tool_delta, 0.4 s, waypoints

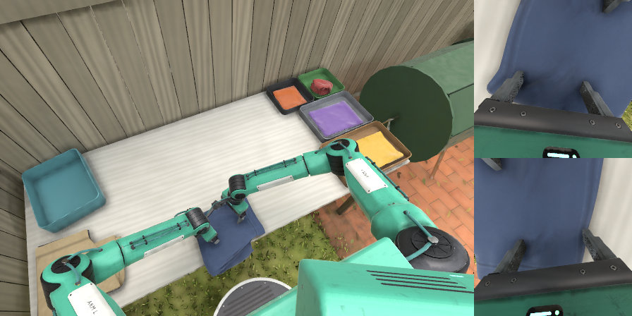R -4 1046 382, -13 99 -11, -67 0 74, 96. L -96 1044 299, 13 99 12, 67 0 -74, 96. Base. Camera 1067, 2 85 53, 100 -2 0

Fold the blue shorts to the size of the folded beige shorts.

R509468501500500500501 L491533500500500500499 B500500500
